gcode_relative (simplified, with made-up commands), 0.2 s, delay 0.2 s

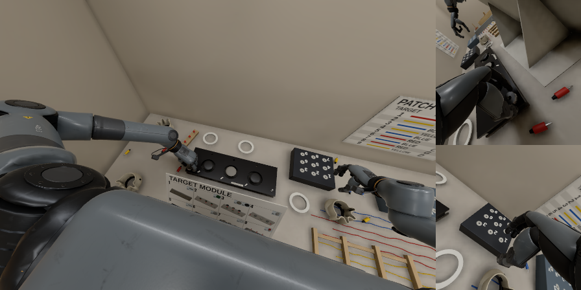R 451 -399 177, 0 1 -100, 100 2 0, 52, tips 17 12 124, 27 81 124, 6 81 125, -13 40 67. L 374 252 61, -1 1 -100, 7 100 1, 21, tips 17 -20 124, 26 -73 125, 6 -44 75, -13 -40 66. Base. Head 17 57. Camera 116 21 756, 52 16 -84, 29 -96 0

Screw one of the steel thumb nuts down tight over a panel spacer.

T1 G91 G1 X0.0 Y0.0 Z0.0 A0.0 B0.0 C0.0 S51.5
T2 G91 G1 X0.0 Y0.0 Z0.0 A0.0 B0.0 C0.0 S15.6
T2 M100 (thumb) 0.0 3.1 0.0
T2 M100 (index) -0.2 2.7 0.0
